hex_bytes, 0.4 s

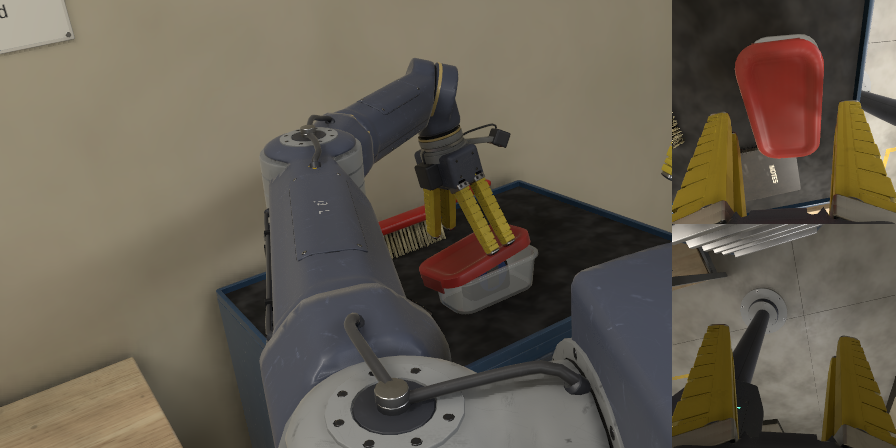R 359 286 658, 0 100 0, 99 0 16, 110. L 136 489 1008, 18 98 -5, 48 -13 -87, 110. Camera 1541, -6 39 92, 99 14 0

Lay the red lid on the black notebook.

8008008008008008000027F880D9188037F8805129
